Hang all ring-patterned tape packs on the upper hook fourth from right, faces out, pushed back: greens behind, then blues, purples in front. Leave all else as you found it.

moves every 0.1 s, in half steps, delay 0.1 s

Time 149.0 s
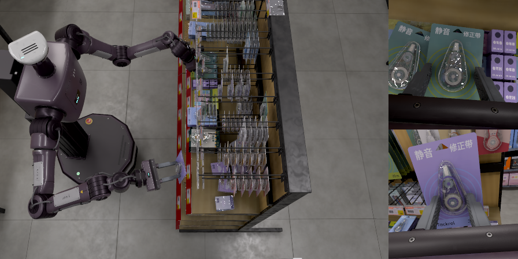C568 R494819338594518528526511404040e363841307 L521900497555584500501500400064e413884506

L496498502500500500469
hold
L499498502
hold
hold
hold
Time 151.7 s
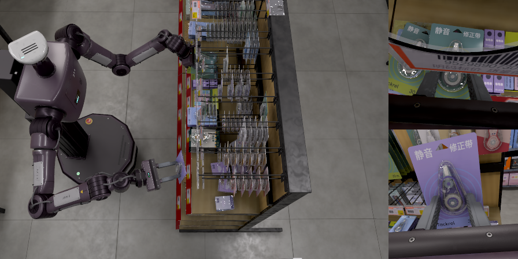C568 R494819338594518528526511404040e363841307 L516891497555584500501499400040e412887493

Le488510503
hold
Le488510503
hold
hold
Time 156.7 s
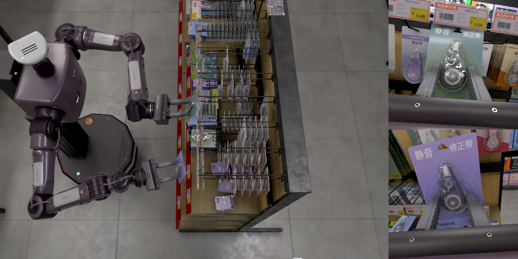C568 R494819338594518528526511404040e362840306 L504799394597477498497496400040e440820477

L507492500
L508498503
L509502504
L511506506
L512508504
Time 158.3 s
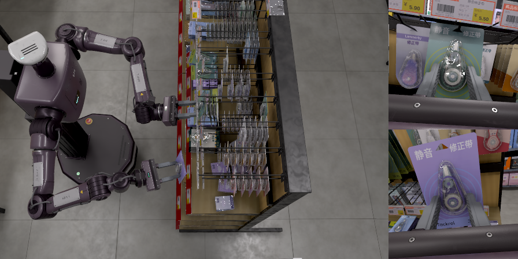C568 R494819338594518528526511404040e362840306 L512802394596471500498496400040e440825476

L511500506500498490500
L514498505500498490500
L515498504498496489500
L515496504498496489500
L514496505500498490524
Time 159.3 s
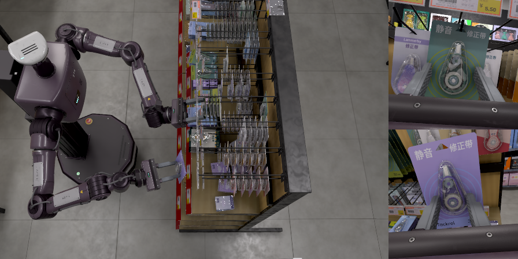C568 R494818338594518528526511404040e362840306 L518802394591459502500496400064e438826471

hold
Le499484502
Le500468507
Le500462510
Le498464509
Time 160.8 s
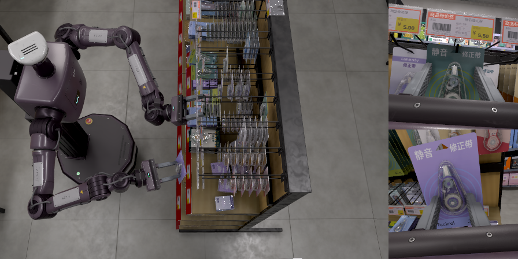C568 R494819338594518528526511404040e362840306 L519790394587451501501499400064e436804475

L551492505
L558500506
L556498505500500500500
L552496504
L533498502
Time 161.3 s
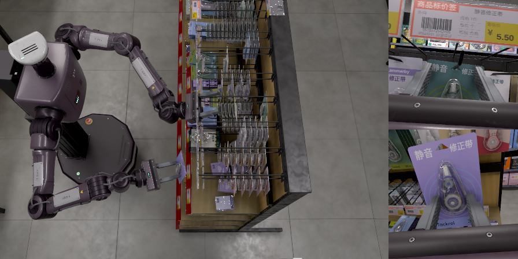C568 R494819338594518528526511404040e362840306 L534788394586450501501499400064e435811467

L485508504
L438518504
L412522504
L406526505500500503500e499466532
L417542521502504511500
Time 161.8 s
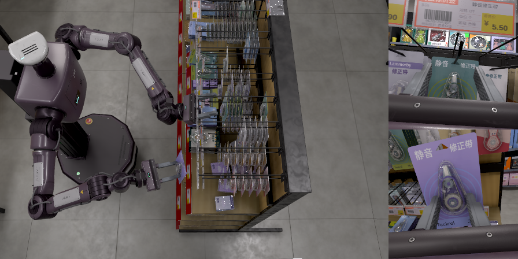C568 R494818338594518528526511404040e362840306 L524792394587450501501500400064e436805475

L433556540503508520500
L453562560504510528500
L465564571505512534500
L468566573504514535500
L469564572505514534500
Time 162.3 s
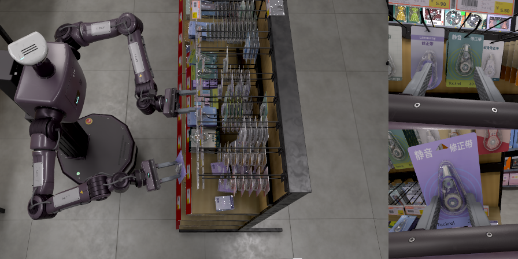C568 R494818338594518528526511404040e362840306 L509811410596476489489503401064e439810503

L468564571507514535500
L469564569507514535500e475628601
L474560573505512534500e462634584
L475558574505512531500e452626561
L476560577506510529500e447616541
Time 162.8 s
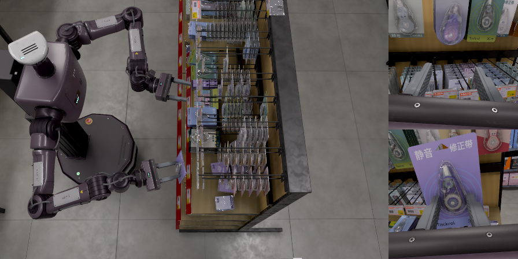C568 R494818338594518528526511404040e362840306 L502826426597506477477503403064e431843528

L478560581506508529500e447608521
L480564587506508529500e446590512
L482566591506506529500e453556520
L485566594504502528500e457524535
L489566592504500525500e454504548
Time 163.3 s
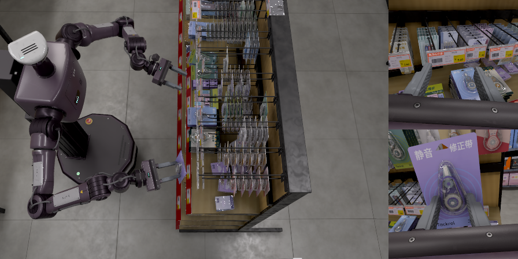C568 R494819338594518528526511404040e362840306 L496844449590533471469501405064e416862537

L494564592505500524500
L497560595505500521500
L500556597504496518500e441492549
L502554598505494516500e443490543
L506554596504496515500e446482539
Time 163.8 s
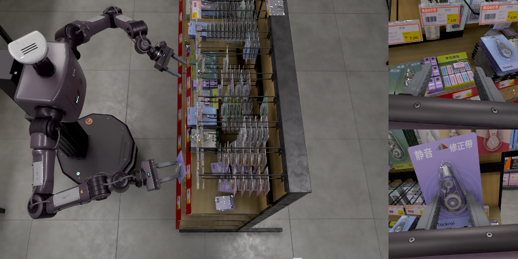C568 R494818338594518528526511404040e362840306 L496862475582551474470499405064e400859552

L507556595505496514500
L506556596505494514500
L503554597505494514500
L502556598505494514500
L503558597505494514500
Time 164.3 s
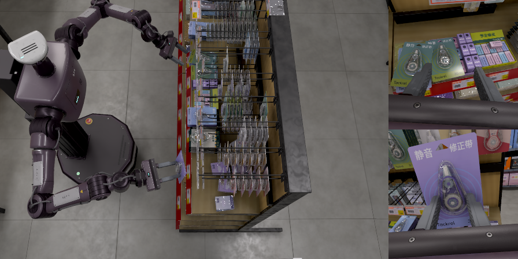C568 R494818338594518528526511404040e362840306 L498879505574564480475499403064e386852561

L520558584503494512500
L543558569502496511500
L553546542502498507500
L551530515
L532514501
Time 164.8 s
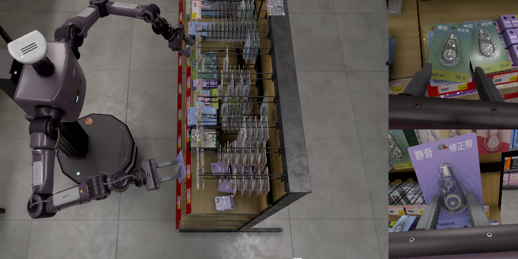C568 R494819338594518528526511404040e362840306 L509893520569570484478499403064e391856557

L510502497
hold
L497496500
hold
L504502501500498507500
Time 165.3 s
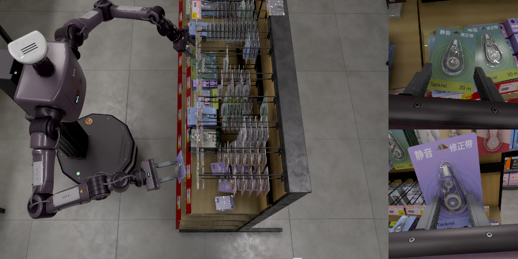C568 R494818338594518528526511404040e362840306 L511893520569570484478500402064e393857556

L508504499502498517500
L512506497505500524500
L518510496505500526500
L522520494505500521500
L523530492504500511500
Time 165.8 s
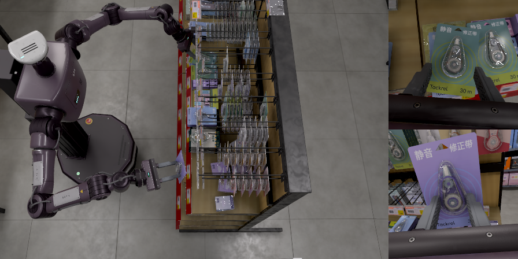C568 R494819338594518528526511404040e362840306 L515896519556582487479499402064e408857547

L518530496
L513524500
L506514502
hold
hold
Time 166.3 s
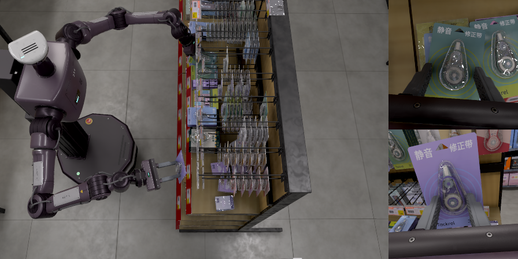C568 R494818338594518528526511404040e362840306 L519902518553584488479500402064e411859544

L498498499500500500469
hold
hold
hold
hold
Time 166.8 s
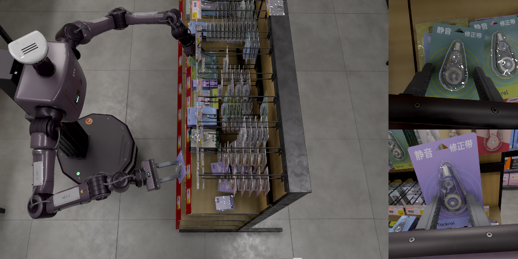C568 R494818338594518528526511404040e362840306 L519902518553584488479500402042e411859544

hold
hold
L492484501
L483462502
L478454503
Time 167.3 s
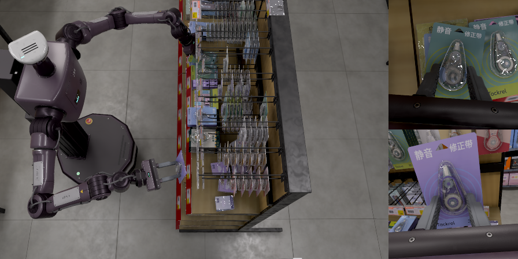C568 R494818338594518528526511404040e362840306 L517897518553584488479500402040e411858545

L478460503
L483476502
hold
hold
hold
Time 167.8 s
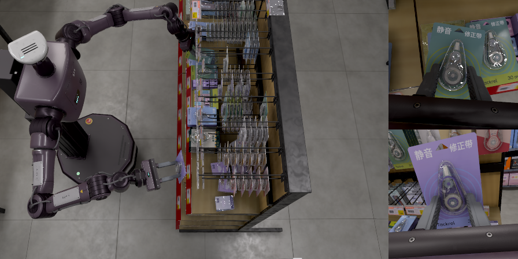C568 R494819338594518528526511404040e362840306 L515893519553584488479500402040e410856547

L470486490498498496500
L442472481497496490500e451492539
L421464476497494488500e435472554
L413460470497494488500
L414458461498498486500
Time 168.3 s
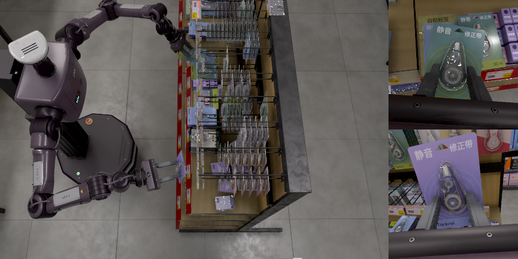C568 R494818339594518528526511404040e362840306 L497885512562578489483500401040e396852557

L421454452496500485500
L439452437495502484500
L457450423493506482500
L477450413494510481500
L492448407494510481500
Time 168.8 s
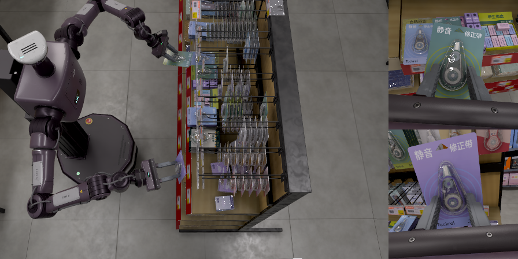C568 R494819338594518528526511404040e362840306 L485872492573566483478499402040e390848561

L500446406493512482500
L502444404493512482500
L500444406494512481500e561510461
L500444406495510479500e563502459
L501442408494508481500e565496456
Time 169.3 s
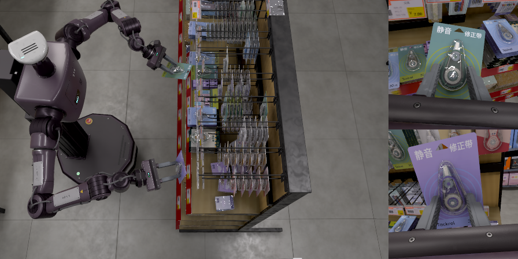C568 R494818338594518528526511404040e362840306 L486858468581553473469498405040e407854550

L501444408494506481500e566492454
L504444411494504478500
L504442411494502478500
L507440410493498475500
L510438410492494474500
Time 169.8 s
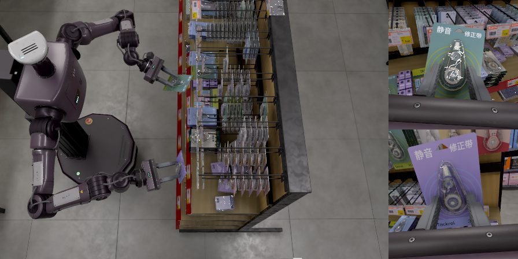C568 R494819338594518528526511404040e362840306 L488843442589534468466500406040e424854533

L510438410490490473500
L509438414491488471500
L511442421491484471500
L514444428491482471500
L516446432490480470500
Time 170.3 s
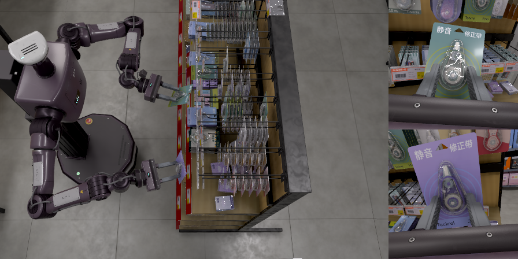C568 R494819338594518528526511404040e362840306 L492827418598507480480500402040e437836516

L516448435489480472500
L514446434490480473500
L514444434490482473500
L520440443492486477500
L528436456496490485500
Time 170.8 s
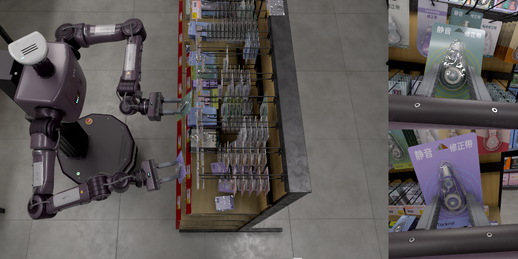C568 R494819338594518528526511404040e362840306 L497812399598480498497494400040e440814489

L529442471498496493500
L524454485
L512474497
L503490502
hold
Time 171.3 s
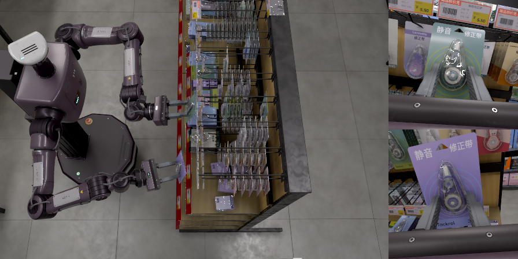C568 R494819338594518528526511404040e362840306 L502803394597477500499493400040e439809483

hold
L500492500
L503484500
L506480499
L506482499
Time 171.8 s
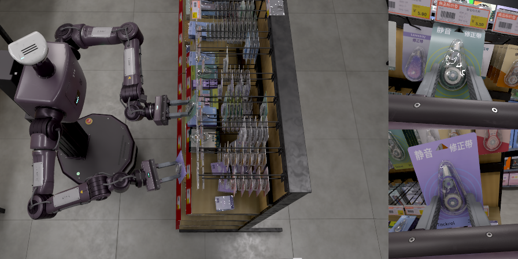C568 R494819338594518528526511404040e362840306 L504799394597478500499493400040e439809483

L506490502
L508500503
L512504504
L512506504e497492488
L513506502
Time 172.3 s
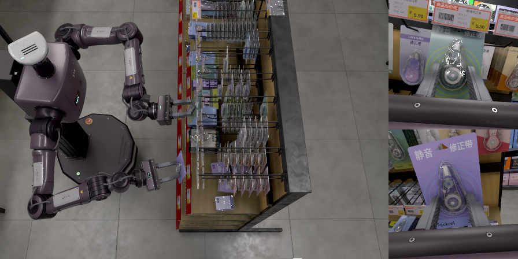C568 R494819338594518528526511404040e362840306 L507800393597477500498493400040e438807482

L512504501
hold
L499500504
hold
L498498503
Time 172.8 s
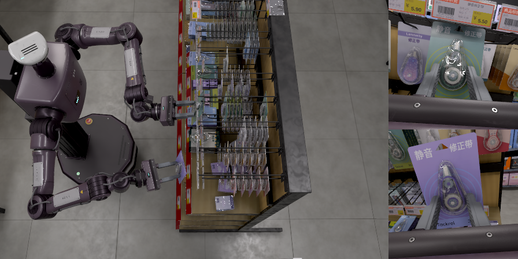C568 R494819338594518528526511404040e362840306 L509801393597478500498493400040e438807481

hold
L502500504501500496500
L508502506502498491500
L510504507500498490500
L511504506500498490500
L512502504500498490500
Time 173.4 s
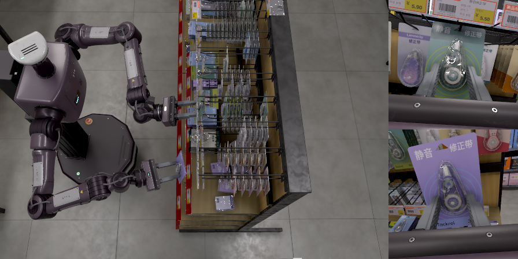C568 R494819338594518528526511404040e362840306 L512802394596471501499493400040e437804479

L512500504500498490500
L512498504500498490500
L514498505500498490500
L515498506500496490500
L514498505497496490524
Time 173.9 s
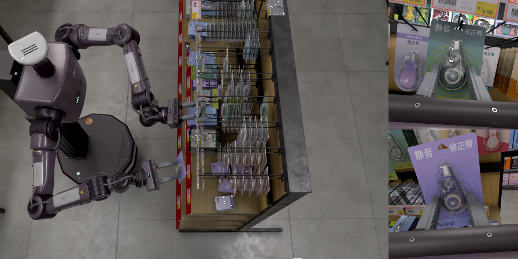C568 R494819338594518528526511404040e362840306 L516803394592462503501494400040e435802475

L508498506
hold
L498496506500500500500
hold
L496500502
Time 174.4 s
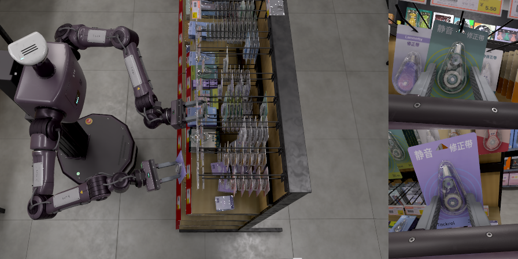C568 R494818338594518528526511404040e362840306 L518803394591460504502493400064e435802474

L492504501
L467514501
L445524504499500502500
L438538524503504510500
L445546547504510518500
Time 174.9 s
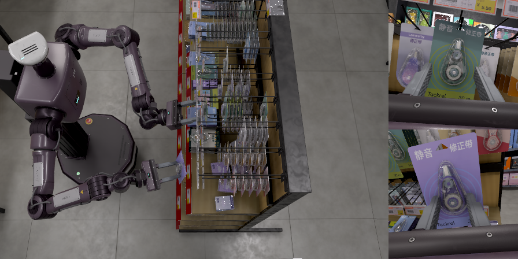C568 R494819338594518528526511404040e362840306 L510807394592461503501494400064e436803479

L461550566505514526500
L475548574507514530500
L481550576509514532500
L482552574509516532500
L481552573508516533500e485560604
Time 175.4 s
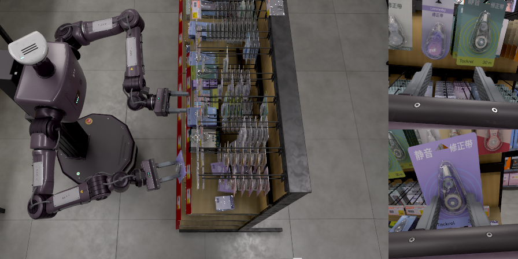C568 R494819338594518528526511404040e362840306 L501823414599490487487500401064e438813509

Re506506502 L481550576508516533500e477572598
L483552577508514533500
L485554581508512533500
L490558587507508535500e461562559
L494562592507504535500e461530556
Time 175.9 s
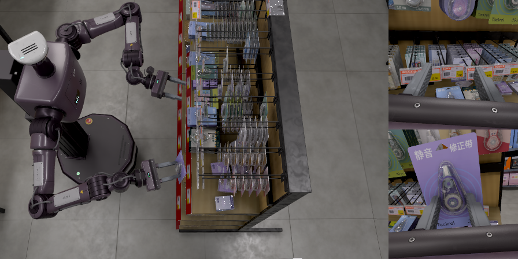C568 R494819338594518528526511404040e363841307 L497836433595520475475501403064e430834533

L496566592505502534500e457512555
L500568590504498535500e460504547
L502568591505494534500
L502570588506492532500
L503572587505488531500
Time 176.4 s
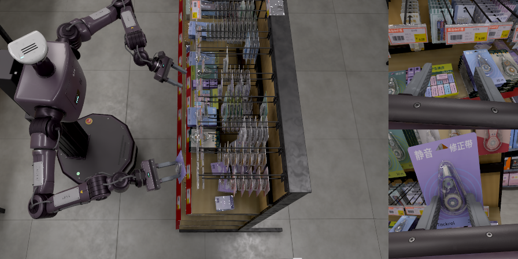C568 R494819338594518528526511404040e363841307 L497857460582553479477497403064e418836546

L508570586505486531500
L513570587505484531500
L516568586504482528500
L514570585504482528500
L515572584504484528500e500500500
